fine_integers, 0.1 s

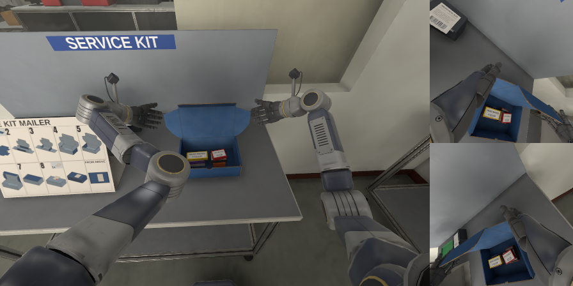R 665 -156 1083, 10 95 -31, 78 -27 -57, 30, tips 57 103 75, 26 143 97, 4 153 102, -18 145 98, -40 123 85. L 661 156 1084, 13 -94 -30, -77 -29 57, 30, tips 55 -104 74, 27 -144 96, 4 -155 101, -18 -145 98, -40 -123 84. Base. Camera 117 -4 1475, 71 -3 -71, -5 -100 0
66549,-15551,108294,-17845,-7771,-7019,3015,5727,10321,7450,2632,14331,9703,439,15342,10199,-1787,14518,9764,-3963,12323,8511,66072,15562,108353,17908,-7550,7217,3004,5519,-10405,7437,2703,-14355,9638,445,-15463,10077,-1777,-14452,9762,-3982,-12288,8449,0,0,0

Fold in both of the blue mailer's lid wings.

67670,-14893,108172,-17873,-7736,-7065,2947,5553,10383,7452,2626,14344,9687,436,15338,10205,-1794,14438,9750,-4000,12253,8535,67233,14873,108189,17939,-7523,7264,2994,5524,-10408,7427,2712,-14358,9633,445,-15334,10223,-1786,-14465,9747,-3983,-12290,8553,-1,-1,0
